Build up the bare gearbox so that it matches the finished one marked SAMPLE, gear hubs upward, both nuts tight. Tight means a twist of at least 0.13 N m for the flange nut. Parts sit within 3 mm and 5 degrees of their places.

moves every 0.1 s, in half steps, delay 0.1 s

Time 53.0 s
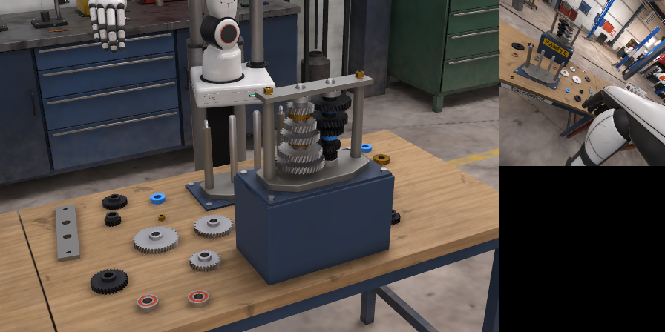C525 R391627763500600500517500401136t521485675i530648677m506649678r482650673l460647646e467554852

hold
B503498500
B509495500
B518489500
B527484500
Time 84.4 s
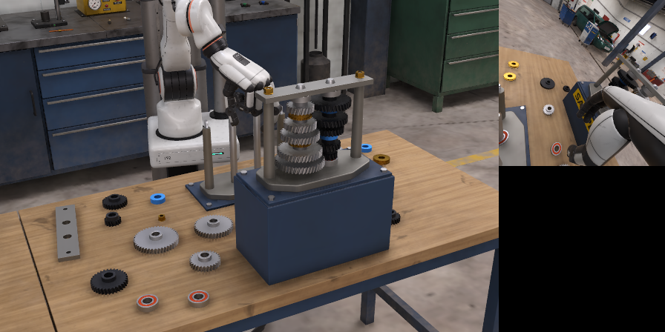C525 R495651634500600501593501463064t522523677i534609678m509609678r486557594l470555584e440579744

R495582472
R498588490
R500594500497498500500
R499592504
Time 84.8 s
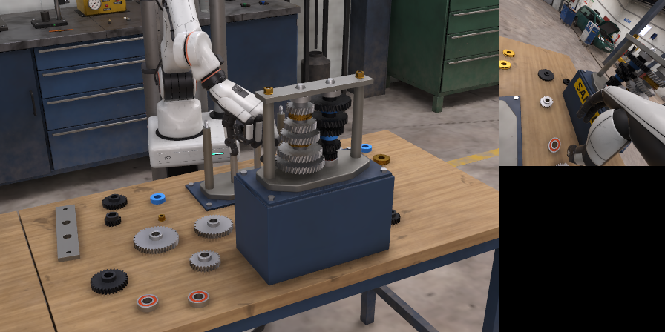C525 R495670628500600501593500464064t522523677i534609678m509609678r486557594l470555584e441583734

R499594504
R497590503
R497586503
R497580503
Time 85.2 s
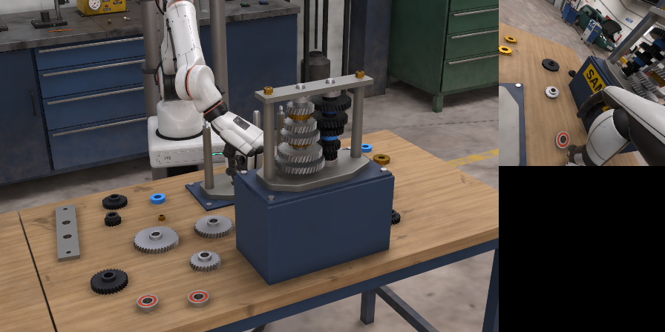C525 R495690628500600501594500465064t522523677i534609678m509609678r486557594l470555584e442585729

R499566501
R499554501
R497538503
R499526504
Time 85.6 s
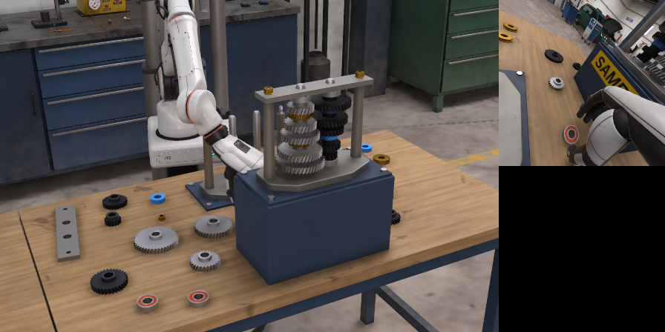C525 R495704628500600501594500465064t522523677i534609678m509609678r486557594l470555584e443589723

R497512503
R499504501
hold
R499498501
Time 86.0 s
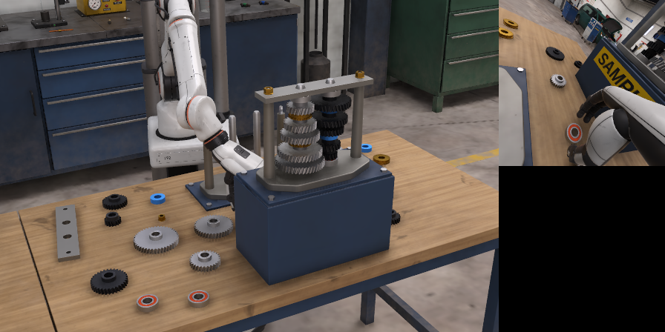C525 R495707628500600500594500465064t522523677i534609678m509609678r486557594l470555584e444589722

hold
hold
hold
R500496503
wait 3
R500506503
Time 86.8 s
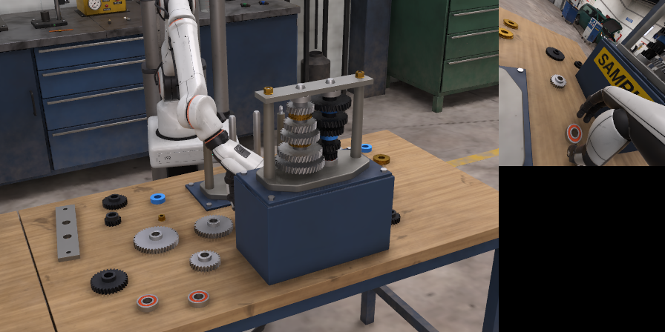C525 R495707628500600500594500465064t522523677i534609678m509609678r486557594l470555584e444589722

R499512504
R499516504
R497514503
R497512503
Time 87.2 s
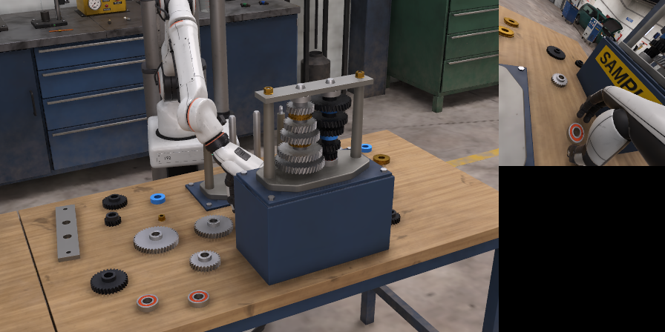C525 R495709628500600500594500465064t522523677i534609678m509609678r486557594l470555584e444590721

R499508501
R499504501
hold
R499500501
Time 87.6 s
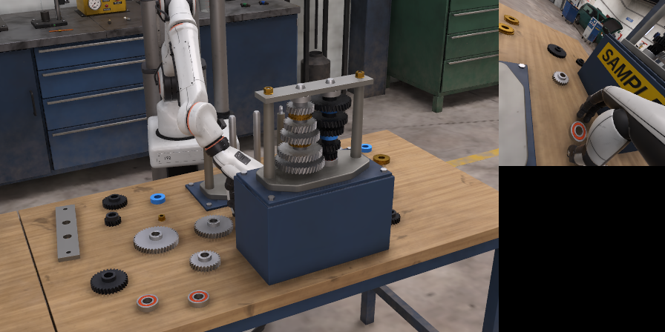C525 R495712628500600500594500465064t522523677i534609678m509609678r486557594l470555584e444591720

hold
hold
hold
Rt499506500i500493500m500493500
Rt499512500i500488500m500488500
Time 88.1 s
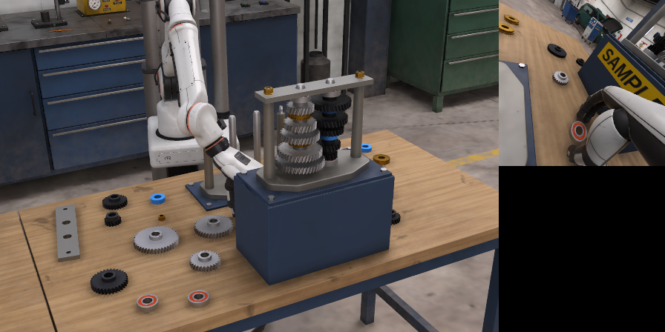C525 R495712628500600500594500465064t522524677i534609678m509608678r486557594l470555584e444591720

Rt500512500i500487500m500487500
Rt500511500i499493500m500494500
Rt500503500i499494500m500499499
Rt501511497i499493498m500493497r500500498l500500499
Rt502524493i498487496m499486495r500500496l501500496
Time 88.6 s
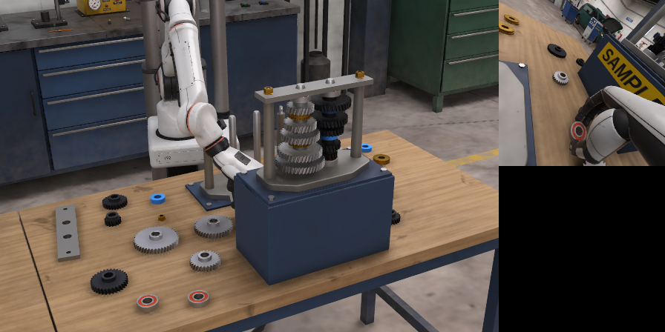C525 R495712629500600500594500465040t521535677i534596679m509597679r486557594l470555584e444591720

Rr500500496l501501496
Rt501520495i499490498m500490497r500500496l501501496
Rt501519495r500500496l501501496
Rr500501496
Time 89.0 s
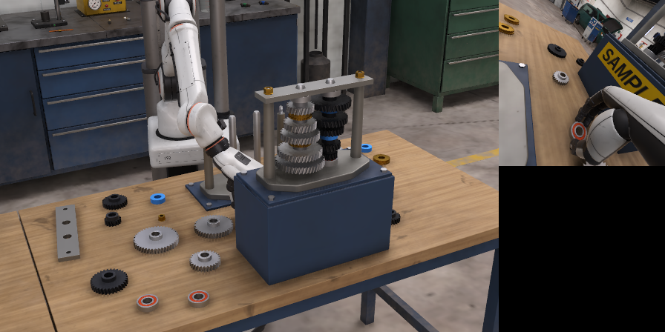C525 R495712628500600500594500465037t522536676i534595678m508595678r486557589l470556580e444591720

Rt501518495i498491497r500501496l500501497
Rm500491497r500501496l500501497
Rt501517496r499501496l500501497
Rt501518496r499501497l500501497
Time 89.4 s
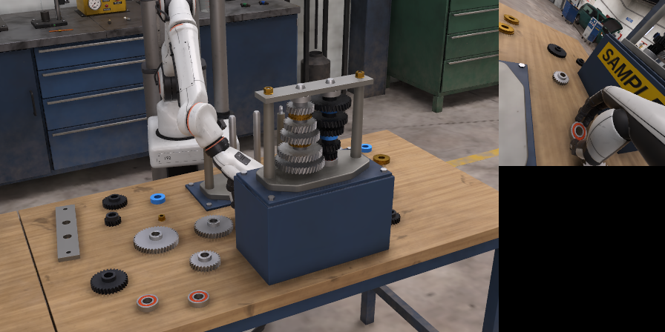C525 R495712628500600500594500465038t522536676i534595678m509595678r486558584l470558576e444591720

Rt501520495m500490496r499502498
Rr500502498l500501499
R499488501i499490498l500501499
R500474503r500502499
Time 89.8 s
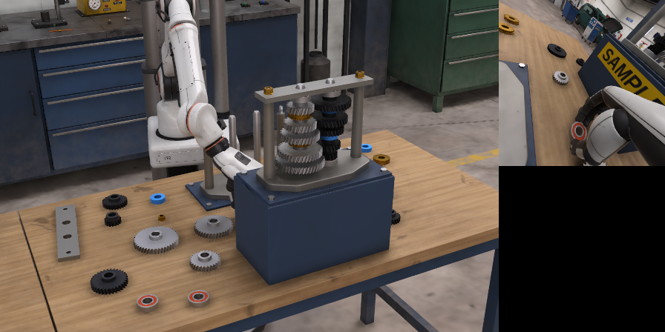C525 R495712629500600500594500465037t522536676i534595678m509595678r486560580l469559573e444591720

R500456503t501522494i498489497m500489496
R499440501
R499424499t501524494i498488497m499488496
R499410499t502527492i498487496m499487495
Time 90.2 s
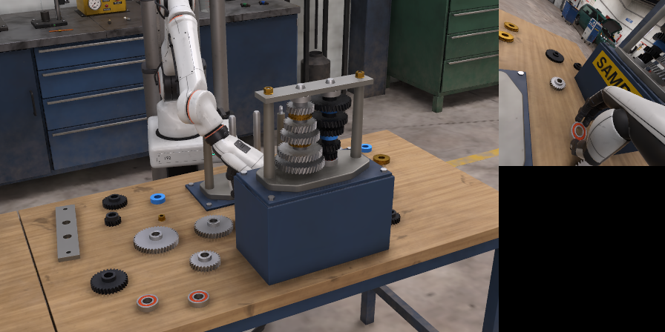C525 R495702629500600500594500465037t521536676i534594678m509595678r486561580l469560572e443588724

R499404501t502529492i498486496m499486495
R499404501t502528492
R499404501
R499404501
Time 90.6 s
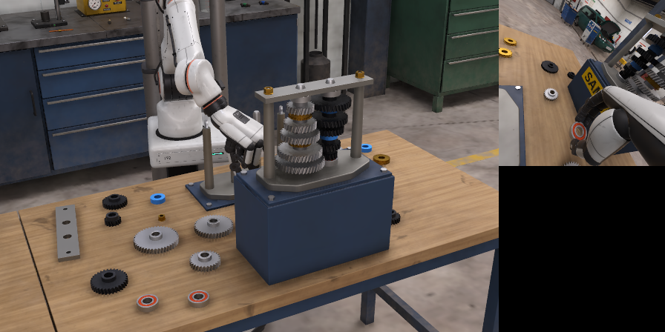C525 R495682628500600500594500465037t521536676i534594678m508594678r486561580l469560572e442584731

R497404503
R497404503500502500500
R496406507
R495408517500502500500
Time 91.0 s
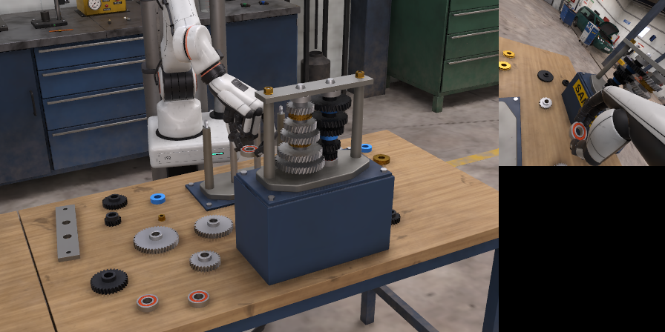C525 R495661629500600499593499464037t521536676i534594678m508594678r486561580l469560572e441582736

R489426536503502500500
R481446561503504500500t501527492i498487496m501487495
R475468579
R472486590500502500500
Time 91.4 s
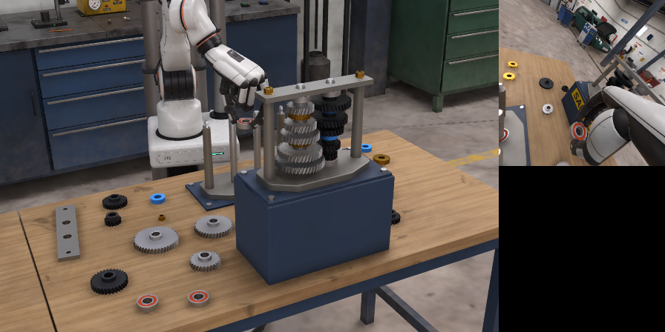C525 R492647639501600500592499462037t521536676i534594678m509595678r486561580l469560572e439579746

R473498591
R473500594501502501500
R474502589
R478504582
